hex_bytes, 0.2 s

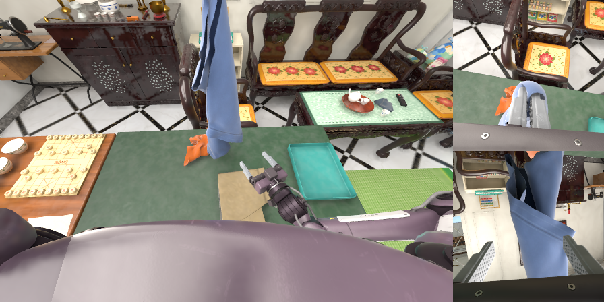R 105 507 279, -43 17 88, -90 0 -44, 90. L -27 68 448, -14 77 63, 99 5 15, 4. Base. Head 2 58. Camera 1575, 0 85 53, 100 0 0

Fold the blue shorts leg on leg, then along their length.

7217FD7DA8008008002D88907F074C8097F7805F18800800800800800
